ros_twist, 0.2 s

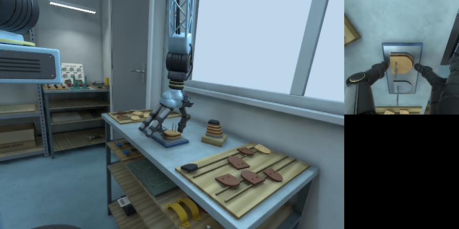R 561 -53 53, 0 6 -100, -100 4 1, 67, tips 0 -46 176, 30 120 161, 0 44 178, -30 122 159. Base. Camera 134 -631 307, 57 78 -25, 81 -58 7

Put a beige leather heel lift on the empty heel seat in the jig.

twist: {linear: {x: 0.000, y: 0.000, z: 0.000}, angular: {x: 0.00, y: 0.00, z: 0.00}}
gripper: {position: 0.068}
thumb: {thumb_x: 0.000, thumb_y: 0.000, thumb_z: 0.000}
index: {index_x: 0.000, index_y: 0.005, index_z: -0.003}
middle: {middle_x: 0.000, middle_y: 0.000, middle_z: 0.000}
ring: {ring_x: 0.000, ring_y: 0.004, ring_z: -0.005}
cmd_vel: {linear: {x: 0.000, y: 0.000}, angular: {z: 0.00}}
